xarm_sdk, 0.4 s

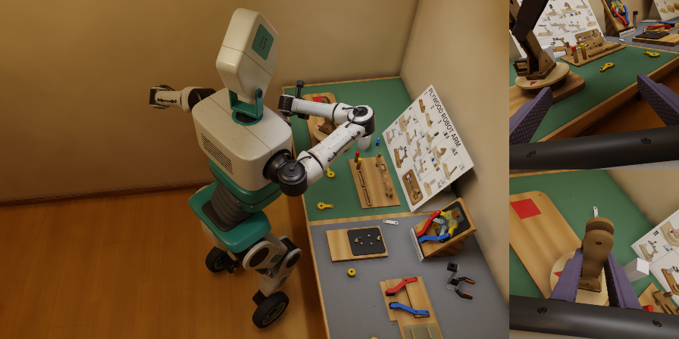R 490 31 165, 79 -6 -61, 15 -95 29, 31. L 323 121 80, 33 -93 -18, -94 -33 0, 128. Base. Camera -522 -830 1407, 37 51 -77, 77 -64 -5
right.set_servo_cartesian([489.9, 31.2, 164.7, 154.9, -47.5, 28.2])
right.set_gripper_position(208)
left.set_servo_cartesian([323.2, 121.3, 79.9, 179.8, -79.9, -70.3])
left.set_gripper_position(850)
base.move(0.0, 0.0, 0.0)

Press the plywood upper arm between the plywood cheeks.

right.set_servo_cartesian([489.9, 31.2, 158.4, 154.9, -47.5, 28.2])
right.set_gripper_position(0)
base.move(-0.1, 0.0, 0.0)
